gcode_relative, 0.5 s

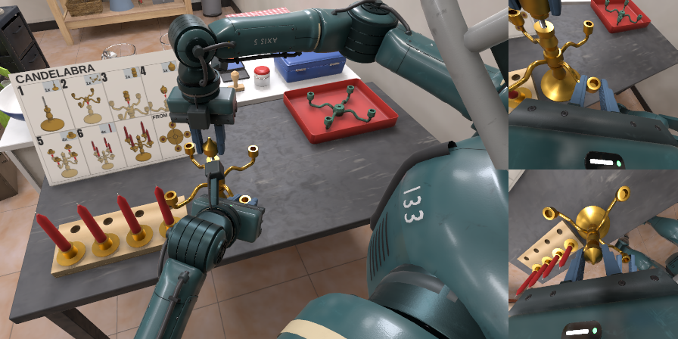R 490 32 233, 0 0 -100, -76 -65 0, 31. L 385 42 162, 38 -72 -57, -88 -47 0, 23. Base. Camera 91 284 635, 52 -48 -71, -70 -72 -3

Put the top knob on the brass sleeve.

T1 G91 G1 X0.5 Y0.3 Z-7.2 A0.0 B0.0 C0.0 S0.0
T2 G91 G1 X0.0 Y0.0 Z0.0 A0.0 B0.0 C0.0 S1.0
